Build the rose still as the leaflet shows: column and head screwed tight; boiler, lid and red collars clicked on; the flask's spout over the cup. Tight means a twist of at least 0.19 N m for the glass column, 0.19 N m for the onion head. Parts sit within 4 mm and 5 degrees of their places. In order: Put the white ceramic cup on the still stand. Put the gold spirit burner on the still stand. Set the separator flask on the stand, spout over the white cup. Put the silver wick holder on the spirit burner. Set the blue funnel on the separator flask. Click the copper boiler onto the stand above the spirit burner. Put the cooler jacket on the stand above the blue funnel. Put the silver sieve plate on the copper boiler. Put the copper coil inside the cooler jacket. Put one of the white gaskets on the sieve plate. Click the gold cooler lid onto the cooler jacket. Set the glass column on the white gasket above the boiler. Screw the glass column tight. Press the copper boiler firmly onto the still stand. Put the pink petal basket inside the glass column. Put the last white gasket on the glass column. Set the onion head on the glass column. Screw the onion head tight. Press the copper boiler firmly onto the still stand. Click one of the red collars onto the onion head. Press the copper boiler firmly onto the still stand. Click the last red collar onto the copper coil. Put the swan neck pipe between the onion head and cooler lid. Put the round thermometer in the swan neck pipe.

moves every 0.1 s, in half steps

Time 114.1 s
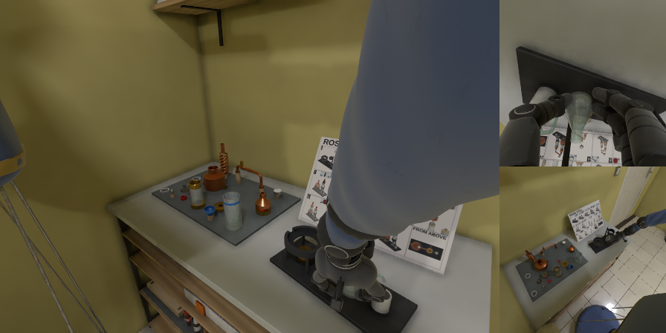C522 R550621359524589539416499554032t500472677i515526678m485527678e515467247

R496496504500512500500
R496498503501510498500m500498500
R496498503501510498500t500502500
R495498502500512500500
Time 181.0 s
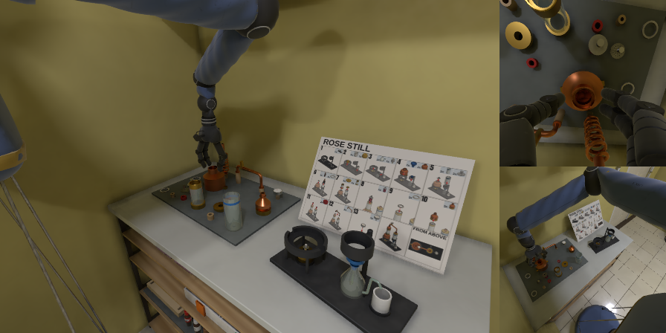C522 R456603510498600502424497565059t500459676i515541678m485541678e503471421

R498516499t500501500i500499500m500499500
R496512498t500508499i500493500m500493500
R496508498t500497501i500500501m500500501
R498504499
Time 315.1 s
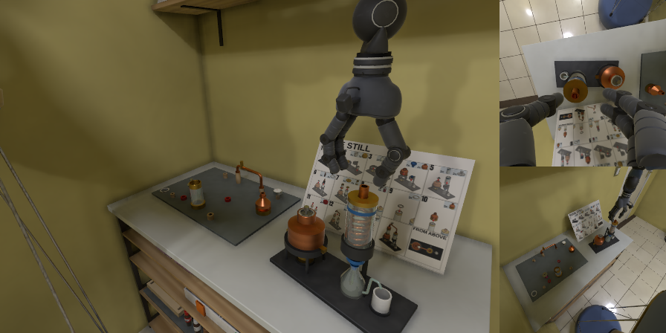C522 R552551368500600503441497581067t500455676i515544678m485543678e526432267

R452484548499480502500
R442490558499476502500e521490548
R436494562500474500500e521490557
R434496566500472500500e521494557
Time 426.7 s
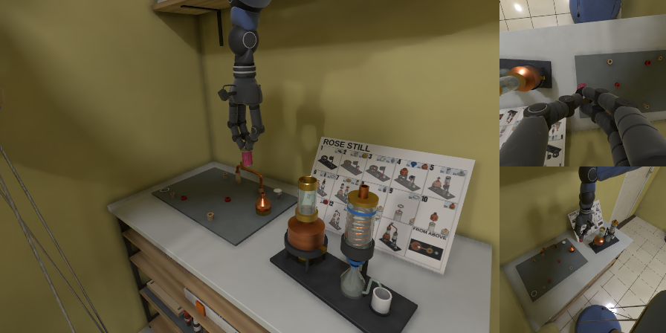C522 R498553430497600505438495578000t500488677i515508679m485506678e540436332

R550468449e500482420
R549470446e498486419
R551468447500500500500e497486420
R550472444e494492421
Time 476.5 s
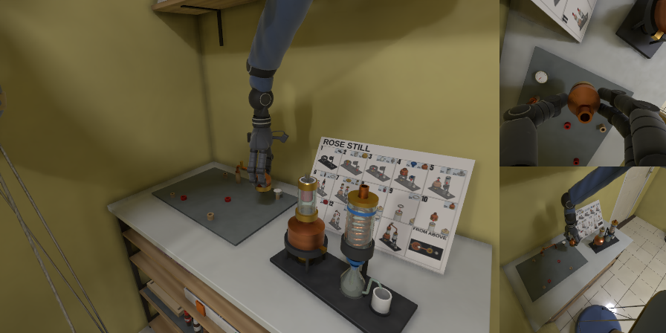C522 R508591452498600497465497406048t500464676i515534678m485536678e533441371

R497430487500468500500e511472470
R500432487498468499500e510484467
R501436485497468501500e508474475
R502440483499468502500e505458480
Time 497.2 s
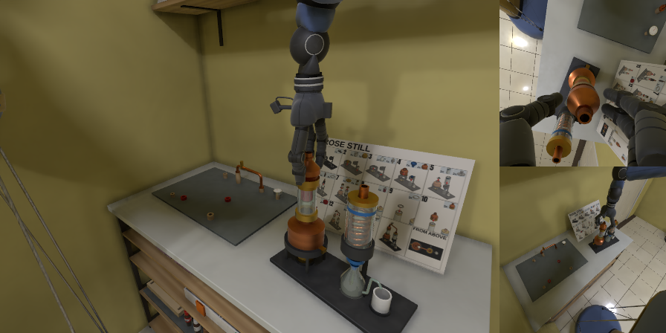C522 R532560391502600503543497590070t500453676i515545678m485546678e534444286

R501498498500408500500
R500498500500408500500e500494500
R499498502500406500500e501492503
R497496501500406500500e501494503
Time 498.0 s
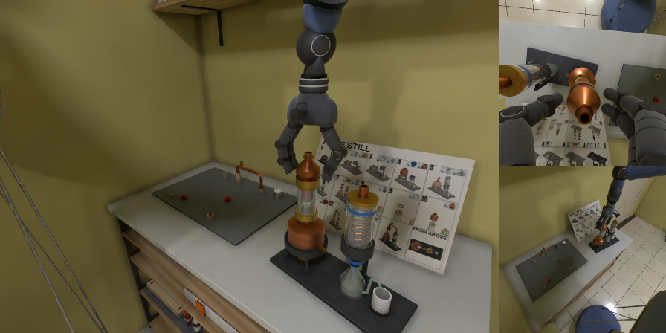C522 R533560391498600503419496558070t500453676i515545678m485546678e534442287

R499494502500404500500
R497498501500404500500
R497498501498402499500e504494511
R496496503499402497500e505488513
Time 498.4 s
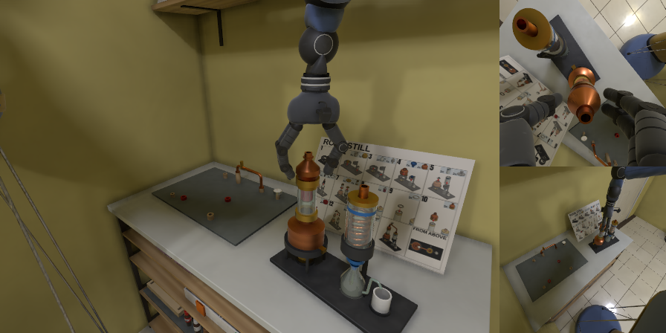C522 R534560392496600501401496490070t500453676i515545678m485546678e535441289

R496496504501402498500
R495496502500402500500
R496496500500402500500
R495496502500402500500e503494508
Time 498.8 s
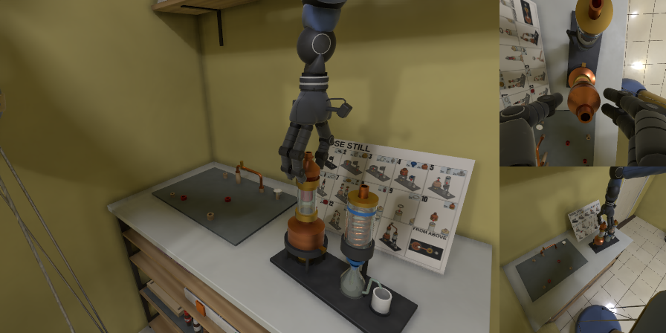C522 R534560392497600498433497426070t500453676i515545678m485546678e535440292

R495498502500402500500e503492513
R495496502500402500500e502494510
R495496502500402500500e502494505
R494500499501402498500e501498503
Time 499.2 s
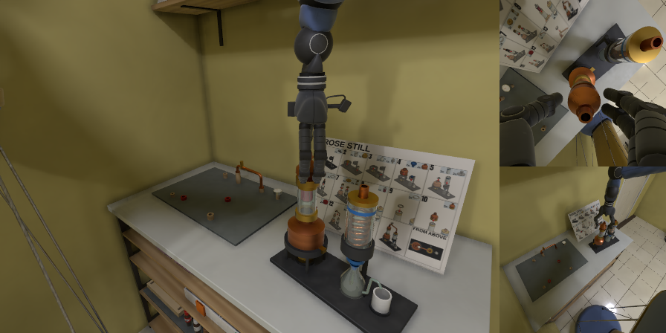C522 R533560393498600496500496400070t500453676i515545678m485546678e536438294

R496496500501404498500e500498500
R494494499500404500500e500494500
R492498498500406500500e499498497
R494496499500408500500e498500495
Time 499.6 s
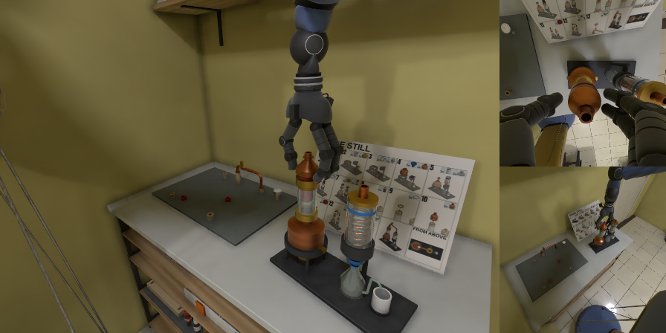C522 R532560393501600497565497424070t500453676i515545678m485546678e536437294

R496498498500422500500e499496493
R496498498500442500500
R496496500500464500500
R497494501
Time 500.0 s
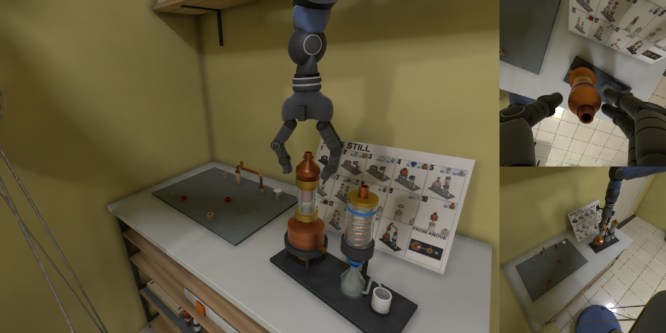C522 R532560393502600498592497460070t500453676i515545678m485546678e536436293

hold
R497498501500500500500
hold
hold
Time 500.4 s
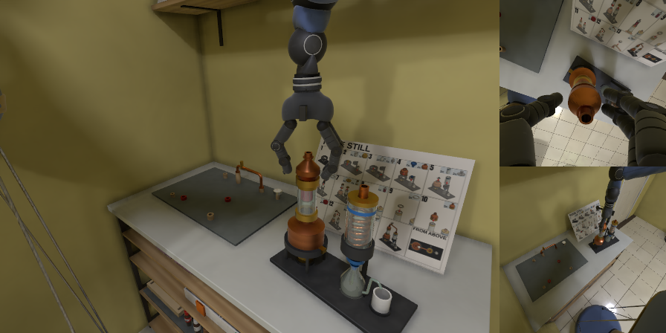C522 R532560393502600498592497462070t500453676i515545678m485546678e536436294

R498496499t500501500i500499500m500499500
R499496497t500505500i500497500m500497500
Rt500503500
Rt500505500i500495500m500495500
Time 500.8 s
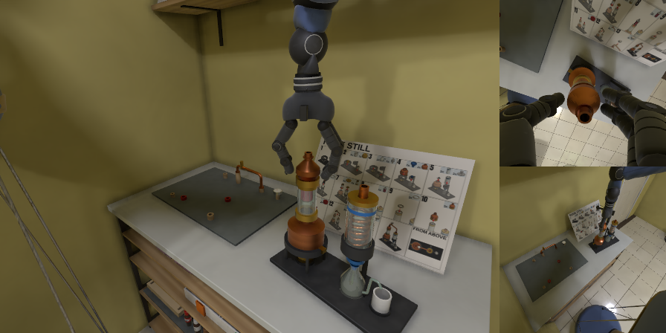C522 R532560392502600498592497462064t500456676i515543678m485543678e536436293

Rt500505500i500495500m500495500
Ri500495500m500495500
Rt500505500i500495500m500495500
Rt500505500i500495500m500495500
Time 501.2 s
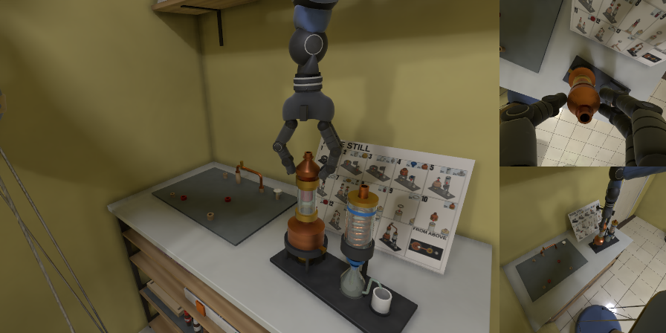C522 R532560392502600498592497462053t500462677i515538678m485538678e536436293

Rt500505500i500495500m500495500
Rt500499500i500495500m500495500
Rt500502500i500499500m500499500
Rt500508498i500495499m500495499
Rt500515496i500491498m500491498
Rt500517495i500488497m500488497
hold
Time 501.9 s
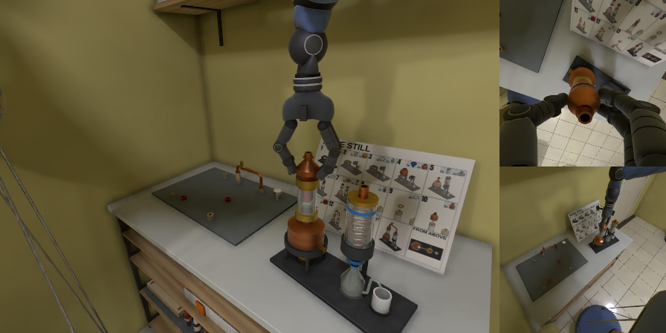C522 R532560392502600498592497462047t500465676i515535678m485534678e536436293

Rt500516496i500488497m500488497
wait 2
R497498501500506500500
R497498501500518500500
R497498501500526500500
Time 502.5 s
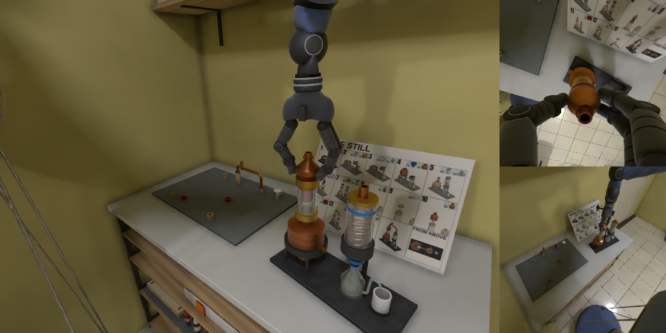C522 R532560392502600497589497454047t500465676i515535678m485534678e536437293

R497500501500528500500
R498500499500528500500
R498498499501528498500
R497498501501528498500
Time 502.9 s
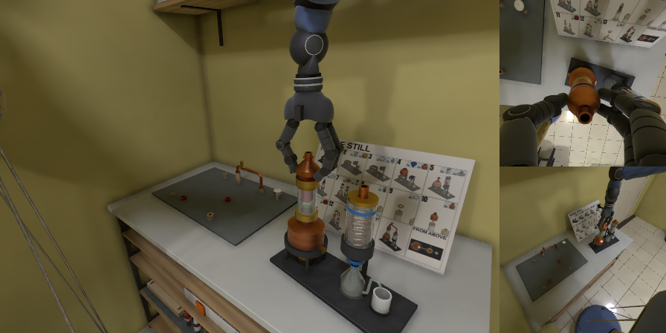C522 R532560392502600497578497437047t500465676i515535678m485534678e536437293

R497498501500528500500
R497500501500528500500
R497500501500526500500
R498498499500526500500
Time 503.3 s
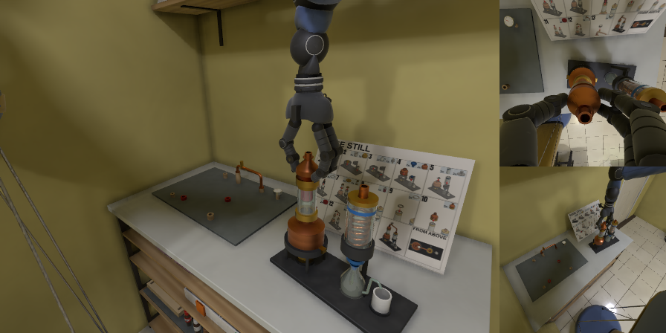C522 R533560393501600497563497423047t500465676i515535677m485534678e536438293

R498498499500528500500
R497498501498528499500
R497498501498528499500
R497498501500528500500
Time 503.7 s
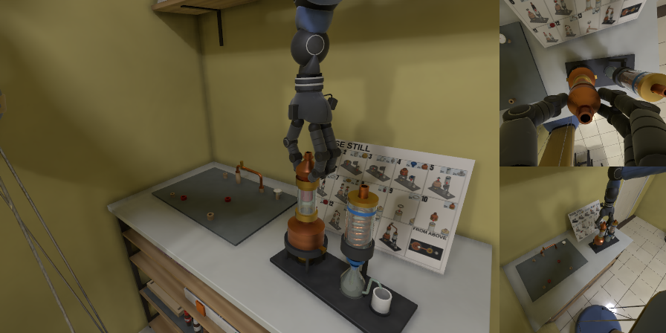C522 R533560393500600496546496411047t500465676i515535678m485534678e536439294

R498498499500528500500
R498500499500528500500
R498500499500528500500
R498498499500528500500
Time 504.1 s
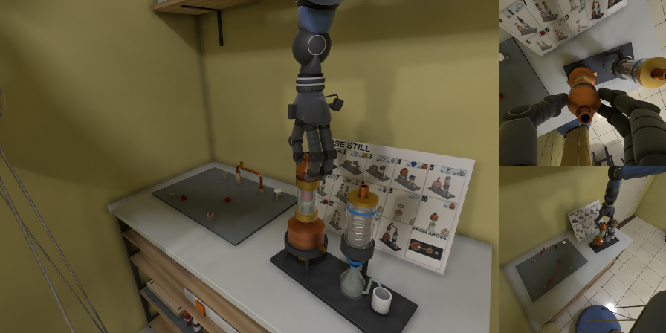C522 R533560393499600496527497404047t500465676i515535677m485534678e536440294

R498498499500526500500
R497498501501526498500
R497498501501528498500
R498498499500528500500
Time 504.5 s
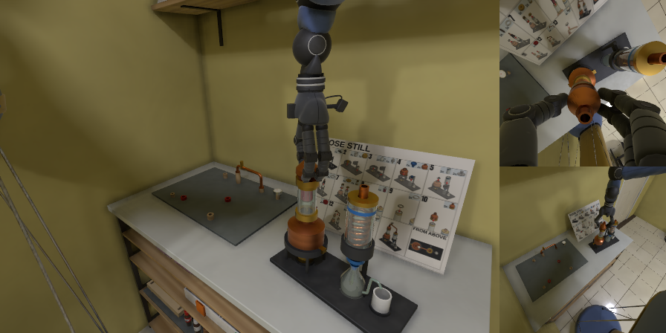C522 R533560393499600497507497400047t500465676i515535678m485534678e536440293

R498500499500528500500
R498498499500528500500
R498498499500528500500
R498500499500528500500
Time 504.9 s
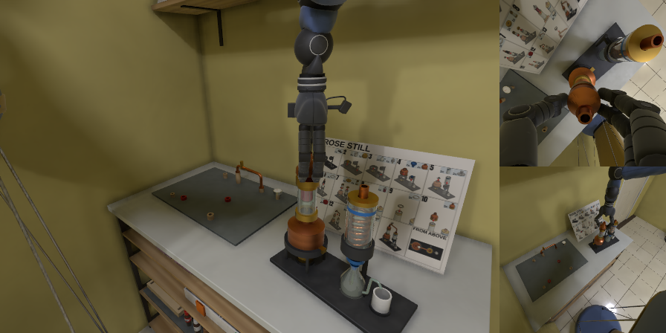C522 R533560393498600497486497401047t500465676i515535677m485534678e536441292

R498498499498526499500
R498498499498526499500
R497498501500528500500
R498498499500528500500
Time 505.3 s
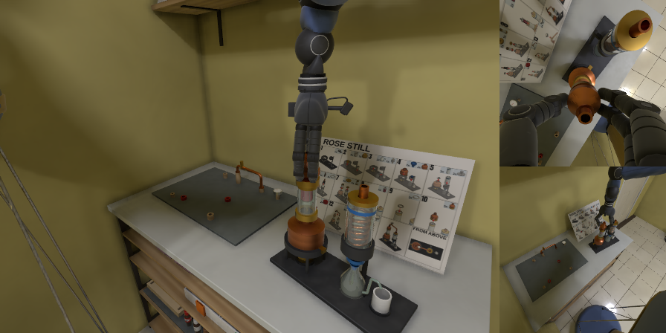C522 R533560393497600497466497406047t500465676i515535678m485534678e536442292

R498498499500526500500
R498498499500526500500
R498498499501528498500
R498500499501528498500
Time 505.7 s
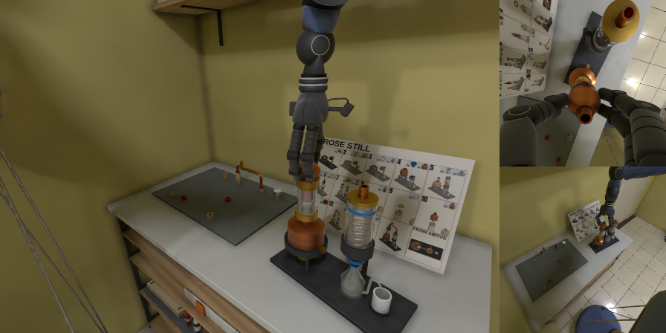C522 R534560392497600498448497415047t500465676i515535677m485535678e535442292

R498498499500528500500
R498498499500528500500
R498500499500528500500
R498498499500528500500
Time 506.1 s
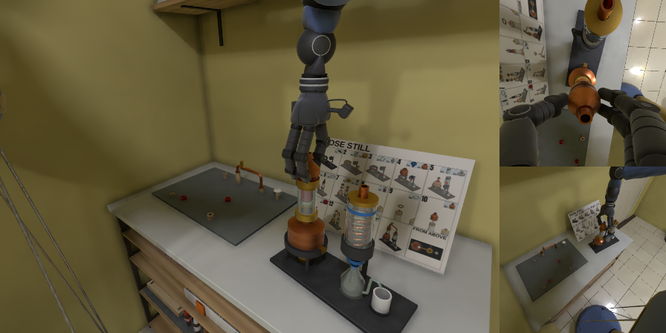C522 R534560392497600499431497427047t500465676i515535677m485535678e535443291

R498498499500526500500
R498498499498528499500
R498498499498528499500
R496498500500526500500
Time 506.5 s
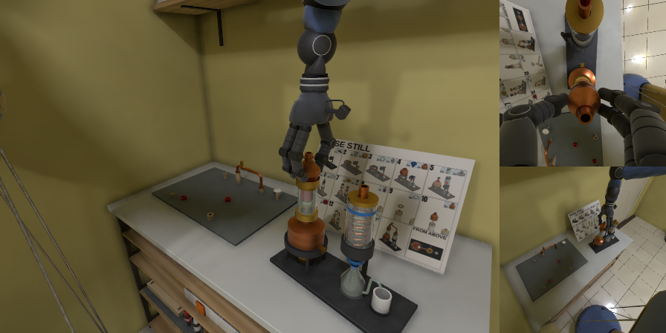C522 R534560392496600499418496443047t500465676i515535678m485535678e535444291

R496498498500526500500
R496500498500528500500
R498498499500528500500
R498498499500528500500
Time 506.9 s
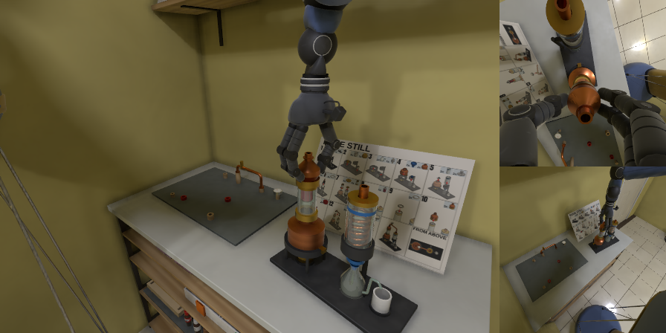C522 R534560392496600500408496461047t500465676i515535678m485535678e535444290

R497500501500528500500
R496498500500528500500
R498498499500526500500
R498498499500526500500
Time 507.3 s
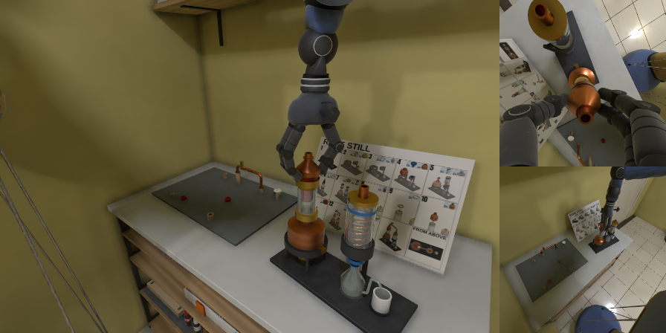C522 R534560392496600501402496480047t500465676i515535678m485535678e534445289

R496498498500528500500
R496500500500528500500
R496498500500528500500
R498498499500528500500
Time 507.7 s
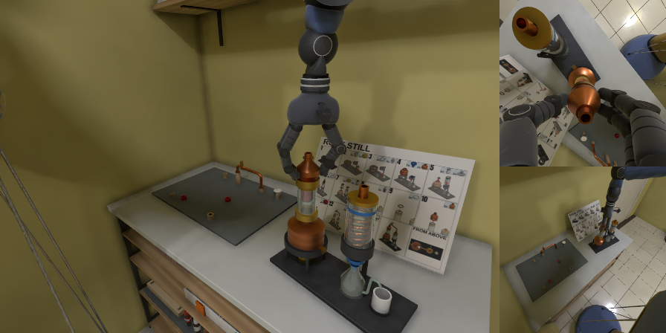C522 R534560392496600501400496501047t500465676i515535678m485535678e534445288

R498498499500528500500
R496498500500526500500
R496498500500526500500
R496498498500528500500
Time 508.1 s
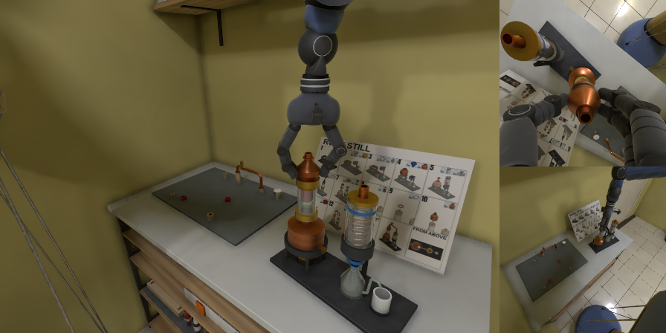C522 R534560391497600502402496521047t500465676i515535678m485535678e534446287

R496498498500528500500
R497498501500528500500
R497500501500528500500
R496498500500528500500
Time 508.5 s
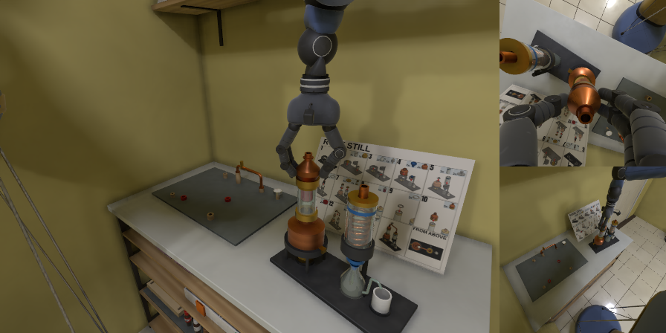C522 R534561391497600503409496541047t500465676i515535678m485535678e534447287

R496498498500528500500
R498498499500526500500
R497498501500526500500
R496500500500528500500
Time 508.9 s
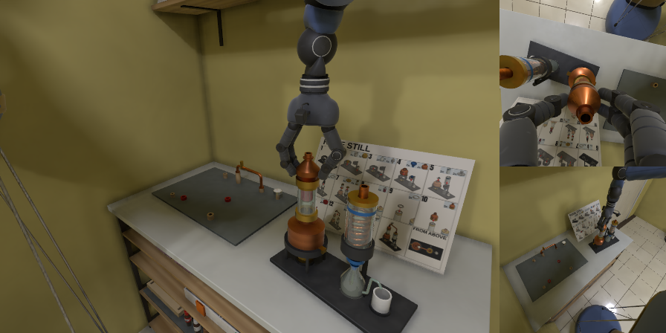C522 R533561391498600503419496558047t500465676i515535678m485535678e533447286

R496498500500528500500
R497498501500528500500
R497498501500528500500
R496498500500528500500
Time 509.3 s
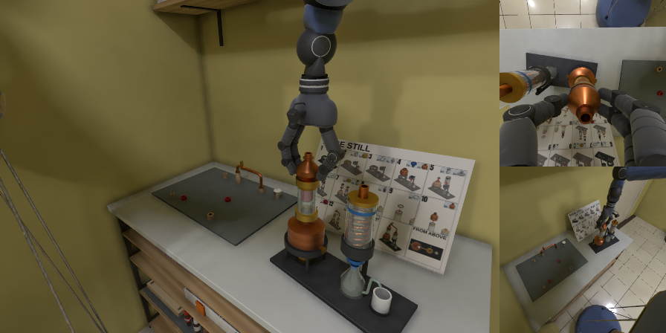C522 R533561391498600503433497574047t500465676i515535678m485535678e533448286

R496500500500526500500
R497500501500520500500
R497498501500512500500
hold
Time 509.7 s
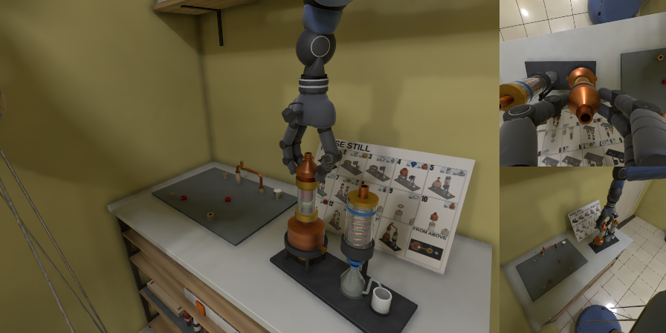C522 R533561391499600503442497582047t500465676i515535678m485535678e533448285

hold
hold
R497498501501510498500
R497498501501520498500
R496498500500526500500
